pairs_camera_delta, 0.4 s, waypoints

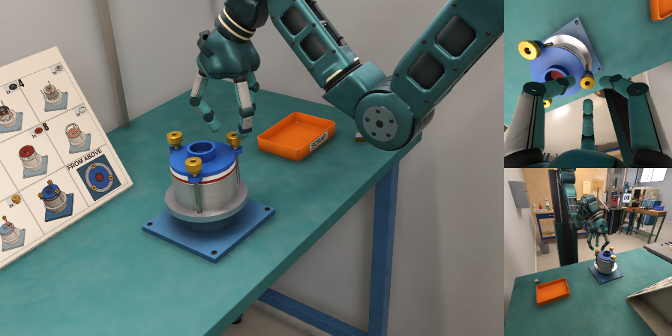R -30 -75 1020, 7 86 51, 99 -1 -10, 44, tips 0 -31 153, 25 15 153, -26 15 153. Base. Camera 1494, -6 -86 -51

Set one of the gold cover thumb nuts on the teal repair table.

position x=-3 y=+0 z=+1 rotation rx=+0.0 ry=-0.3 rz=+0.1 grip=-11 thumb thumb_x=+0 thumb_y=+4 thumb_z=-1 index index_x=-4 index_y=-3 index_z=-1 middle middle_x=+4 middle_y=-3 middle_z=-1 | base forward=+0 left=+0 turn_left=+0.0
